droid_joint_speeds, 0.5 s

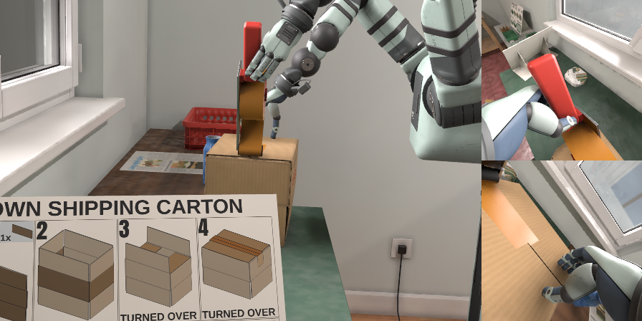R joints 138 7 55 113 51 3 8, 486 -12 966, 1 1 -100, 100 8 1, 47, tips 14 10 105, 18 70 105, 3 70 105, -10 71 102. L joints 166 36 46 112 77 -20 70, 481 268 1146, 55 -39 -74, -13 -91 39, 15, tips 16 -26 104, 17 -54 105, 3 -52 105, -11 -50 102. Torso joints 671. Base. Camera 313 1687 1274, 13 -97 -22, -99 -14 4

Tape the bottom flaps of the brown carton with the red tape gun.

[0.00, 0.00, 0.00, 0.00, 0.00, 0.00, 0.00, 0.41, 0.000, 0.000, 0.000, 0.000, 0.000, 0.000, 0.000, 0.000, 0.000, 0.000, 0.000, 0.000, 0.01, 0.03, -0.03, -0.02, 0.00, 0.01, -0.05, 1.00, 0.000, 0.000, 0.000, 0.000, 0.000, 0.000, 0.000, 0.000, 0.000, 0.000, 0.000, 0.000, 0.000, 0.000, 0.000, 0.000]
